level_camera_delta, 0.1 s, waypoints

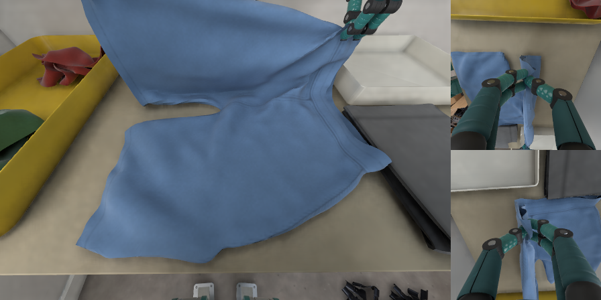R 224 104 340, 0 100 -1, 0 -1 -100, 0, tips 0 -3 145, 12 8 146, -12 9 146. L -187 38 313, 0 100 -1, 0 1 100, 0, tips 0 6 145, 12 -4 146, -12 -6 144. Base. Head 0 54. Camera 248, 0 81 58, 100 0 0

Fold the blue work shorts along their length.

R501497501501499500500t500528480i500478488m500476488 L500497500501500500500t500474483i500522488m500516492 B499500500 E500498
